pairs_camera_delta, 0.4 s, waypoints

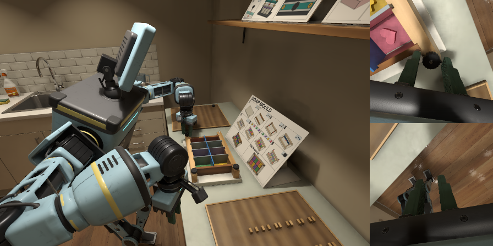R -29 252 520, 4 87 49, -38 47 -79, 22. L 13 58 1081, 4 87 49, -80 -26 53, 36. Base. Camera 674, -4 -87 -49

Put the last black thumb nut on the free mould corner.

R: rotation rx=+0.0 ry=+0.0 rz=+0.1 | L: position x=-2 y=-54 z=-30 rotation rx=-0.3 ry=+0.2 rz=-0.5 | base forward=+0 left=+0 turn_left=+0.0
